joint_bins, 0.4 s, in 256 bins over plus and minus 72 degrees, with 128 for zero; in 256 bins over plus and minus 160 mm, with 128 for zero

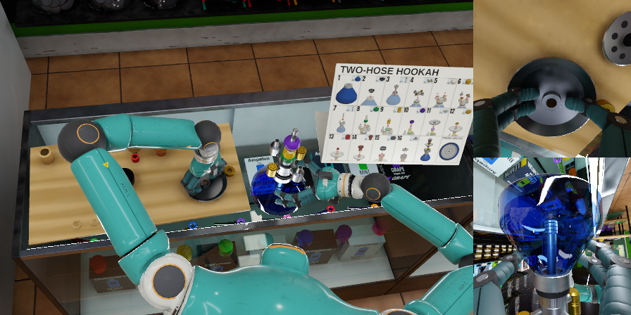R joints 62 56 -52 117 102 -36 -118, 408 32 88, 9 91 -42, -100 8 -2, 88, tips 0 -52 146, 12 59 147, -12 46 147. L joints 114 76 -112 120 -77 65 21, 386 248 12, 1 0 -100, 79 -61 1, 36, tips 0 26 129, 12 -25 130, -12 -30 130. Torso joints 487. Base. Camera -257 95 1190, 54 6 -84, 22 -97 7

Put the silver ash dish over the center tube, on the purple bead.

128 128 128 128 128 128 128 148 128 128 128 128 128 128 128 128 128 128 128 129 128 128 128 128 70 128 128 128 128 128 128 128 131 128 128 128 128 128
